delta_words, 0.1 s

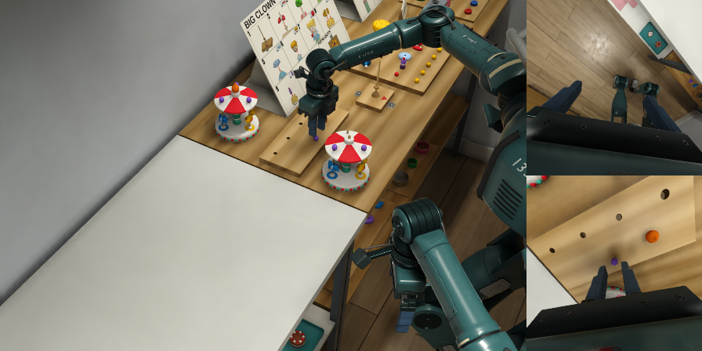R 132 1202 1378, 0 100 0, 67 0 74, 26. L 233 1018 708, 0 100 0, 4 0 100, 110. Base. Camera 1261, -1 71 71, 100 1 0

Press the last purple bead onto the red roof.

R right 0 tipaway 0 L right 0 B500500500
